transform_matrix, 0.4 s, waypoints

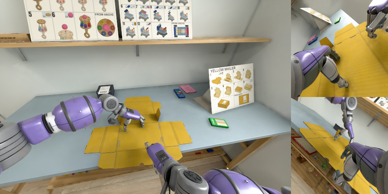R 380 -51 11, 28 10 -95, 90 32 30, 28, tips 15 17 110, 16 76 110, 6 43 73, -10 40 65. L 548 22 18, -1 3 -100, -26 96 3, 82, tips 15 3 124, 21 -95 125, 4 -94 124, -12 -97 122. Base. Head -6 35. Camera 191 -8 479, 81 -8 -58, -10 -100 0
right matrix: -0.334 0.900 0.278 0.380 0.942 0.318 0.104 -0.051 0.005 0.297 -0.955 0.011; gripper: 0.028; thumb: 0.015 0.017 0.110; index: 0.016 0.076 0.110; middle: 0.006 0.043 0.073; ring: -0.010 0.040 0.065
left matrix: -0.965 -0.262 -0.007 0.548 -0.262 0.965 0.033 0.022 -0.002 0.034 -0.999 0.018; gripper: 0.082; thumb: 0.015 0.003 0.124; index: 0.021 -0.095 0.125; middle: 0.004 -0.094 0.124; ring: -0.012 -0.097 0.122
base: 0.000 0.000 0.000
head: -0.098 0.619

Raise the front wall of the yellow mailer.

right matrix: -0.328 0.899 0.291 0.375 0.945 0.314 0.098 -0.048 -0.003 0.307 -0.952 0.004; gripper: 0.030; thumb: 0.016 0.016 0.107; index: 0.016 0.078 0.107; middle: 0.006 0.043 0.074; ring: -0.010 0.040 0.066
left matrix: -0.965 -0.263 -0.017 0.547 -0.264 0.963 0.052 0.024 0.003 0.054 -0.999 0.004; gripper: 0.084; index: 0.021 -0.096 0.125; middle: 0.004 -0.097 0.126
